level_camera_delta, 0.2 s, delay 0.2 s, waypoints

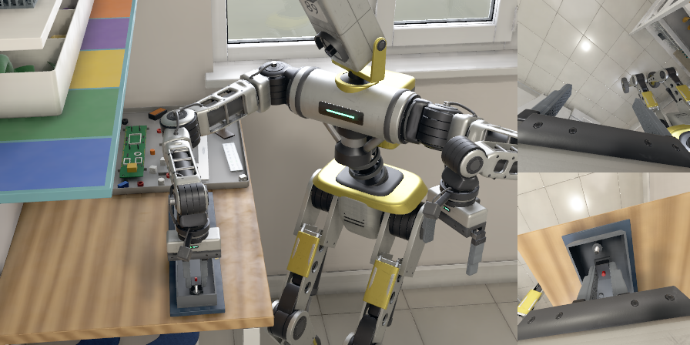R -141 1035 1308, 0 100 0, -99 0 -10, 22. L 361 876 1192, 0 100 0, -51 0 86, 110. Base. Camera 1075, 0 51 86, 100 1 0

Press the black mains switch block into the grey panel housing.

R500504500500500501499 L500500500499499500500 B500500500
